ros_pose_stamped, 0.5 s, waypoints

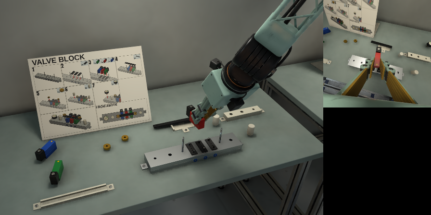R 508 -420 182, 10 -52 -85, -99 -13 -3, 21. Camera 928 338 823, -28 -76 -58, -94 34 1
pose: {position: {x: 0.5084, y: -0.4201, z: 0.1816}, orientation: {x: 0.721, y: -0.636, z: 0.217, w: 0.169}}
gripper: {position: 0.0211}

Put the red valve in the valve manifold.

pose: {position: {x: 0.4882, y: -0.4115, z: 0.1127}, orientation: {x: 0.675, y: -0.679, z: 0.204, w: 0.206}}
gripper: {position: 0.0004}
